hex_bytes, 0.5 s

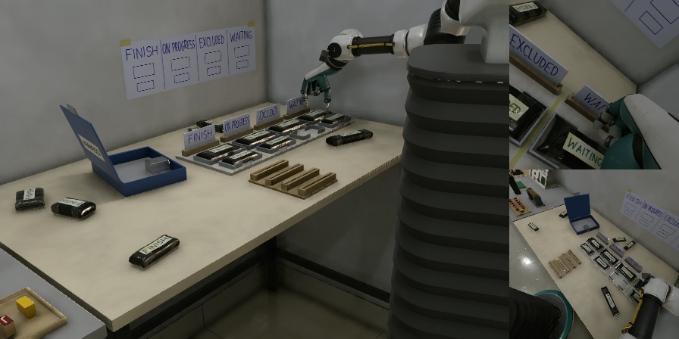R 183 412 1615, 0 100 0, -76 0 65, 41, tips 14 8 124, 15 85 126, 6 44 74, -10 40 66, -21 39 60. Base. Camera 476, -1 37 93, 100 3 0

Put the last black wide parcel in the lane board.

BC35696667F080A67B4FE80D7157F48008D1800800800800800800800800800800800800800
